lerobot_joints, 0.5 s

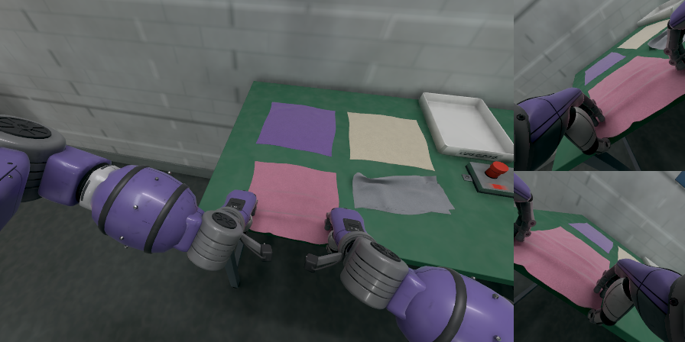R joints 43 43 -64 126 -5 -77 73, 406 -106 21, 16 1 -99, 99 0 16, 30, tips 16 21 125, 23 67 125, 6 66 126, -10 40 66. L joints 88 40 -116 125 4 -80 109, 407 97 20, 16 0 -99, -99 -1 -16, 31, tips 15 -22 124, 24 -68 126, 6 -67 125, -10 -40 66. Torso joints 475. Base. Head 12 50. Camera 139 16 540, 63 13 -77, 21 -98 0
{"right_j1.pos": 42.5, "right_j2.pos": 43.1, "right_j3.pos": -64.3, "right_j4.pos": 125.7, "right_j5.pos": -5.5, "right_j6.pos": -77.4, "right_j7.pos": 72.7, "right_grip.pos": 32, "right_thumb_x.pos": 15.5, "right_thumb_y.pos": 21.4, "right_thumb_z.pos": 124.6, "right_index_x.pos": 23.4, "right_index_y.pos": 67.3, "right_index_z.pos": 125.4, "right_middle_x.pos": 6.2, "right_middle_y.pos": 66.1, "right_middle_z.pos": 125.6, "right_ring_x.pos": -9.8, "right_ring_y.pos": 40.1, "right_ring_z.pos": 66.0, "left_j1.pos": 87.9, "left_j2.pos": 40.4, "left_j3.pos": -116.3, "left_j4.pos": 125.0, "left_j5.pos": 3.6, "left_j6.pos": -80.5, "left_j7.pos": 109.4, "left_grip.pos": 32, "left_thumb_x.pos": 15.0, "left_thumb_y.pos": -21.9, "left_thumb_z.pos": 124.5, "left_index_x.pos": 23.5, "left_index_y.pos": -67.7, "left_index_z.pos": 125.6, "left_middle_x.pos": 6.1, "left_middle_y.pos": -67.4, "left_middle_z.pos": 125.4, "left_ring_x.pos": -10.0, "left_ring_y.pos": -40.2, "left_ring_z.pos": 66.2, "t1.pos": 475.4, "forward.pos": 0.0, "left.pos": 0.0, "turn_left.pos": 0.0, "pan.pos": 12.0, "tilt.pos": 50.1}

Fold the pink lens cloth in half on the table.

{"right_j1.pos": 42.5, "right_j2.pos": 43.1, "right_j3.pos": -64.3, "right_j4.pos": 125.6, "right_j5.pos": -5.5, "right_j6.pos": -77.4, "right_j7.pos": 72.7, "right_grip.pos": 12, "right_thumb_x.pos": 14.8, "right_thumb_y.pos": 31.7, "right_thumb_z.pos": 124.7, "right_index_x.pos": 23.5, "right_index_y.pos": 57.8, "right_index_z.pos": 125.5, "right_middle_x.pos": 6.2, "right_middle_y.pos": 54.6, "right_middle_z.pos": 125.7, "right_ring_x.pos": -9.8, "right_ring_y.pos": 40.1, "right_ring_z.pos": 66.1, "left_j1.pos": 87.9, "left_j2.pos": 40.4, "left_j3.pos": -116.3, "left_j4.pos": 125.0, "left_j5.pos": 3.6, "left_j6.pos": -80.5, "left_j7.pos": 109.4, "left_grip.pos": 13, "left_thumb_x.pos": 15.0, "left_thumb_y.pos": -31.2, "left_thumb_z.pos": 124.5, "left_index_x.pos": 23.5, "left_index_y.pos": -56.2, "left_index_z.pos": 125.7, "left_middle_x.pos": 6.1, "left_middle_y.pos": -57.9, "left_middle_z.pos": 125.4, "left_ring_x.pos": -10.0, "left_ring_y.pos": -40.2, "left_ring_z.pos": 65.5, "t1.pos": 475.3, "forward.pos": 0.0, "left.pos": 0.0, "turn_left.pos": 0.0, "pan.pos": 12.0, "tilt.pos": 50.0}
